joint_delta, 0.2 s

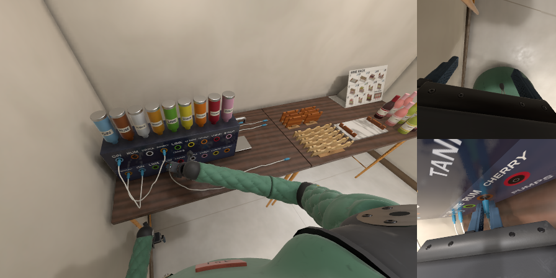R joints 25 32 -61 114 9 -47 89, 663 42 882, 64 52 -57, 1 -75 -67, 13. L joints -12 5 -7 79 4 -67 6, 439 242 429, 0 0 -100, 0 -100 0, 110. Torso joints 855. Base. Camera 134 -23 1615, 66 -19 -72, -28 -96 0

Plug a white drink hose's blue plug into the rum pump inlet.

R504498500495504501498487 B500500500
